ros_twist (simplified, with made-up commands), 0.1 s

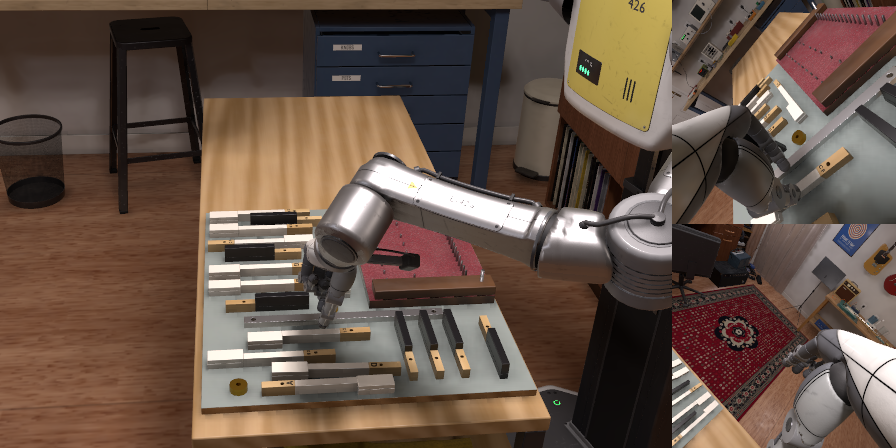R 595 -317 503, 0 0 -100, 100 0 0, 104, tips 9 -10 133, 25 112 135, 7 113 135, -11 113 131. L 657 117 65, 17 -5 -98, 26 96 0, 9, tips 16 -33 134, 16 -68 135, 7 -47 81, -11 -44 72. Camera 1038 1061 810, -33 -79 -51, -93 37 3

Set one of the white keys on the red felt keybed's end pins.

right_twist: {linear: {x: 0.000, y: 0.000, z: 0.000}, angular: {x: 0.00, y: 0.00, z: 0.00}}
right_gripper: {position: 0.104}
right_thumb: {thumb_x: 0.000, thumb_y: 0.000, thumb_z: 0.000}
right_index: {index_x: 0.000, index_y: 0.000, index_z: 0.000}
right_middle: {middle_x: 0.000, middle_y: 0.000, middle_z: 0.000}
right_ring: {ring_x: 0.000, ring_y: 0.000, ring_z: 0.000}
left_twist: {linear: {x: -0.002, y: -0.004, z: -0.064}, angular: {x: 0.00, y: 0.00, z: 0.00}}
left_gripper: {position: 0.009}
left_thumb: {thumb_x: 0.000, thumb_y: 0.000, thumb_z: 0.000}
left_index: {index_x: 0.000, index_y: 0.000, index_z: 0.000}
left_middle: {middle_x: 0.000, middle_y: 0.000, middle_z: 0.000}
left_ring: {ring_x: 0.000, ring_y: 0.000, ring_z: 0.000}
